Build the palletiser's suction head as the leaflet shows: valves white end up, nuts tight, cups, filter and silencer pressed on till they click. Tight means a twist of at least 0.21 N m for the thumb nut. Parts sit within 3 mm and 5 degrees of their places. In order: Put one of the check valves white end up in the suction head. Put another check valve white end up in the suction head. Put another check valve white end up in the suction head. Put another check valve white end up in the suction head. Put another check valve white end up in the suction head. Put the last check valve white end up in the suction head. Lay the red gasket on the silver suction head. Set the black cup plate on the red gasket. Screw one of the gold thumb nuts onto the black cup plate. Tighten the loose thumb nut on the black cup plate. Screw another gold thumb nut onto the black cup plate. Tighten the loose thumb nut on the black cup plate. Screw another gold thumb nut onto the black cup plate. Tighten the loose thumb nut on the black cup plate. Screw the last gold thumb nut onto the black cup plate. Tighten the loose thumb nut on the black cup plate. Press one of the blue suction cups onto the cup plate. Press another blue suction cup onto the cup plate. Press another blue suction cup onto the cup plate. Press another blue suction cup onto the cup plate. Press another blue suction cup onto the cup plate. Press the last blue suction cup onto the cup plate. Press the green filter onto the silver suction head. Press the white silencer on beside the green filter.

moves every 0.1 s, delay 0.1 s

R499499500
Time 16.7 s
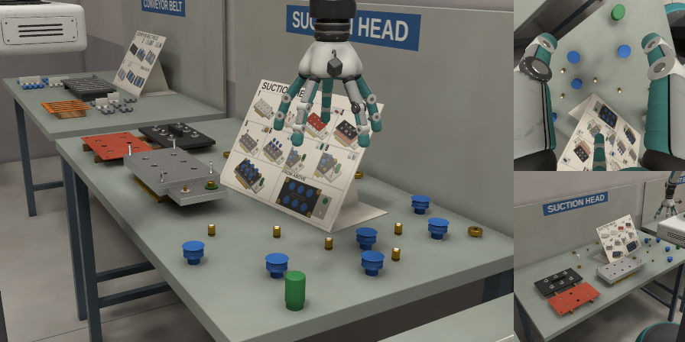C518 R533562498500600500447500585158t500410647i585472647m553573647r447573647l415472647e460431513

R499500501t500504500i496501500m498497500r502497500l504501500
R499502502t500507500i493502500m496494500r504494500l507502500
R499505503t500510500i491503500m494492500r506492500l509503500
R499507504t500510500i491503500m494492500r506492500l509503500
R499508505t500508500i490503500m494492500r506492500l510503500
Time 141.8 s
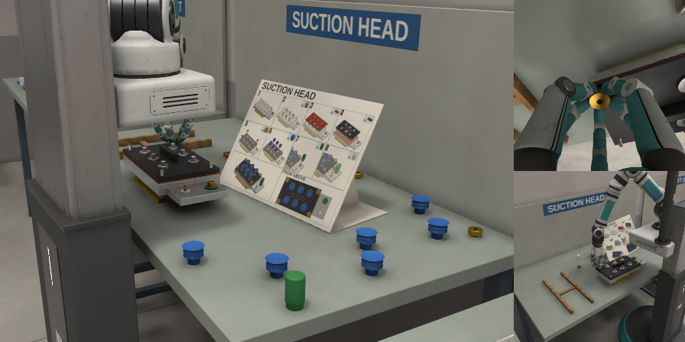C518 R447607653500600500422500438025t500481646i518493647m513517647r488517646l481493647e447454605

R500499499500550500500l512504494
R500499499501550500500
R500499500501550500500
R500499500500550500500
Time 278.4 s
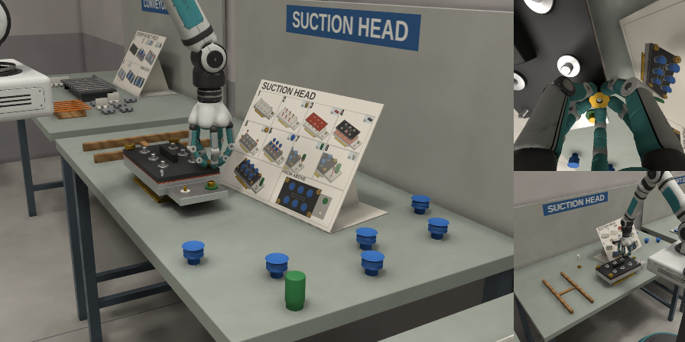C518 R476608598500600500573500432023t500481646i518492646m513515646r490517646l481495646e426459574

R500498499500508500500
R500498499500506500500
R500498499500506499500i473517478m479479480r511471479l530502480
R500498499500506499500
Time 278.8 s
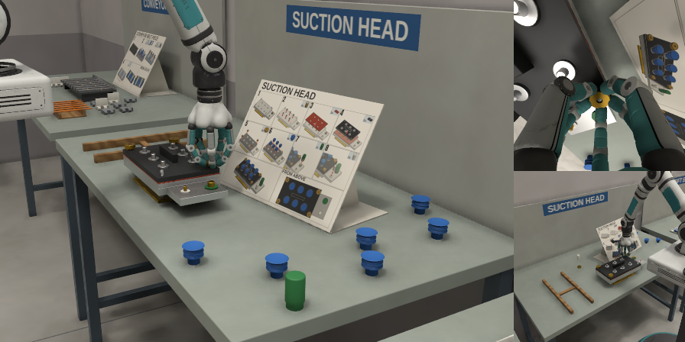C518 R476608598500600500563500422023t500480646i518491646m514514646r491517646l482494645e426459574

R500498499500507500500i473518478l529504481
R499498499500507500500r511471479l528507481
R499498499500507500500
R500498499500507500500
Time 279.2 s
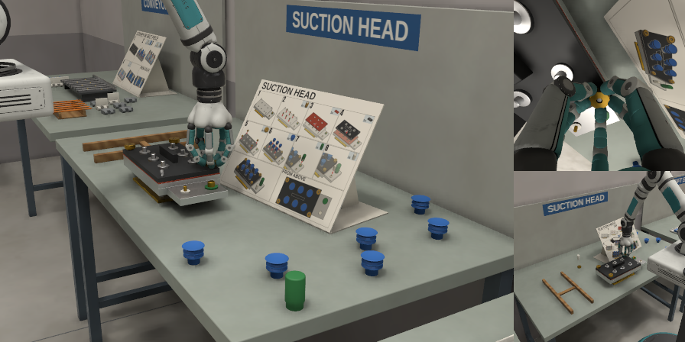C518 R476608598500600500556500417023t500481646i518492646m513515646r491517646l483492645e426459574

R500498499500507500500i473518478r510470479
R500498499500507500500
R500498499500507500500
R500498499500507500500i474519478m479479480r509469479l528508481
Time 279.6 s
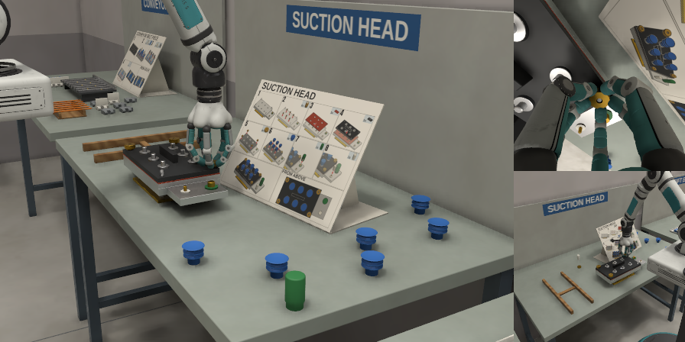C518 R476608598500600500548500412023t500481646i518492646m513514646r491517646l482492645e426459574

R499498499500507500500
R499498499500507500500
R500498499501507500500
R499499499500498500500i474520478m478479480r508468478l528507481
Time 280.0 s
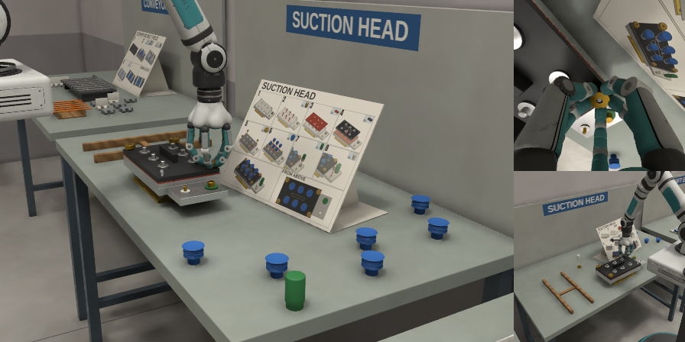C518 R476608598500600500541500409023t500481646i518492646m513514646r491517646l482493645e426459574

hold
hold
hold
hold
R499499499500505500500
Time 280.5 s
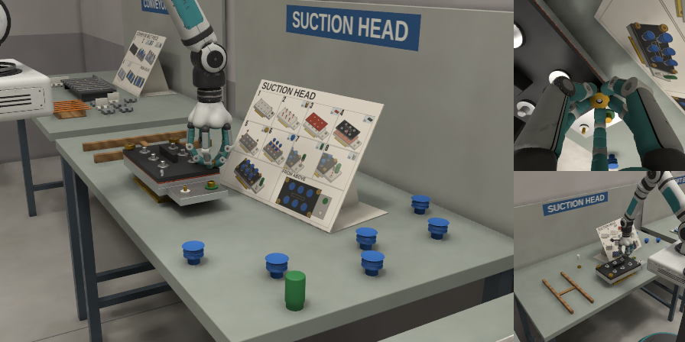C518 R476608598500600499543500410023t500481646i518493646m512515646r490516646l482493645e426459574

R499499499500508500500t501520487i474520478l527509481
R499499499500509500500
R499499499500510500500
Rt501520488i474521478r508467478
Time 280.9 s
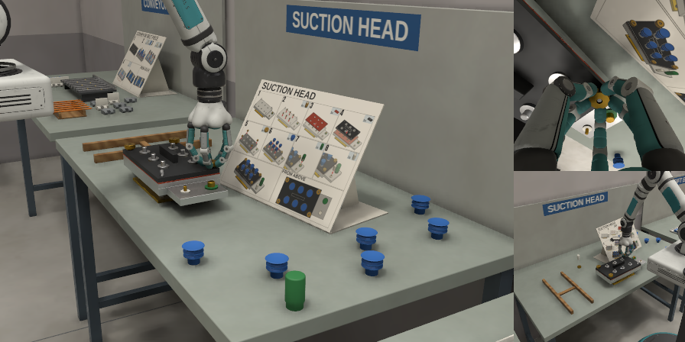C518 R476608598500600499536499407023t500481645i518493646m513515646r490517646l482494645e426459574

hold
R499499498501502500500t501520488r507466477l528506481
Rt501520488i473511480m477480480l528507481
R499499499500502500500t501521487i473508480l528508481
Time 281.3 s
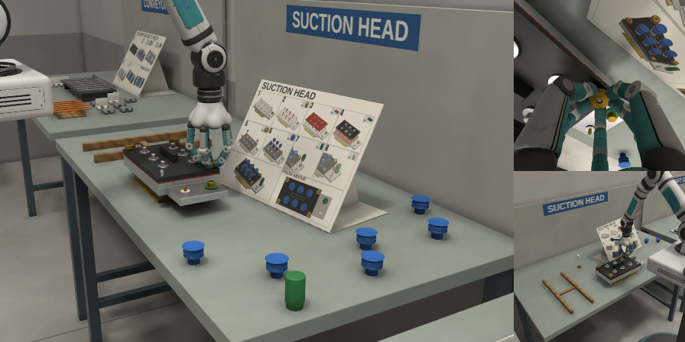C518 R476608598500600500532500405023t500481646i520502645m513514646r490517646l482493645e426459574

hold
Rt501521487i472507480m477481480l528509480
Rt501516491i478505486m482485486r510474483l522507486
R499498499t500506497i492502496m493495496r503491496l508503496
Rt500499500i500501500m501500500r499500500l500499500
Ri500501500r499500500
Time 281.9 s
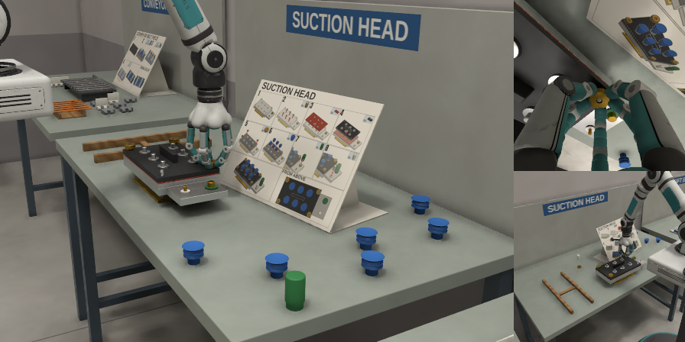C518 R476608598500600500532500405024t500480646i520500645m513515646r490517646l481493646e426459574

Ri500501500m499501500r498500500l500499500
Rt500500499i500501499m499501499l500500499
Rt500497499i502500498m500503499r497501499l498499499
Rt500494500i505496499m502506500r495504499l494498500
